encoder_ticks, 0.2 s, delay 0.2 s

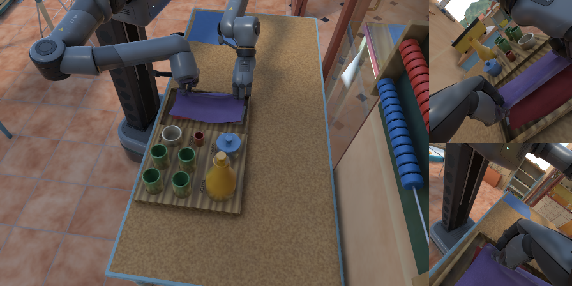R joints -8 83 1 132 116 -78 -68, 339 -266 69, -7 -2 -100, -24 97 0, 0, tips 23 38 124, 24 54 123, 6 50 120, -13 40 67. L joints 90 20 -90 87 77 -38 17, 526 -217 73, 6 2 -100, -27 96 1, 0, tips 23 -39 124, 24 -55 124, 6 -49 119, -13 -40 67. Torso joints 600. Base. Camera 736 -952 836, -22 54 -81, 92 39 0
1957,2992,2059,3546,3370,1157,1276,0,23,38,124,24,54,123,6,50,120,-13,40,67,3066,2276,1022,3043,2923,1619,2242,0,23,-39,124,24,-55,124,6,-49,119,-13,-40,67,600,0,0,2048

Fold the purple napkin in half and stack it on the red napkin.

1925,2980,2047,3578,3325,1212,1265,0,23,43,122,23,49,120,6,49,119,-13,40,67,3038,2297,1019,3055,2945,1634,2215,0,23,-44,122,24,-50,122,6,-49,119,-13,-40,67,598,0,0,2048
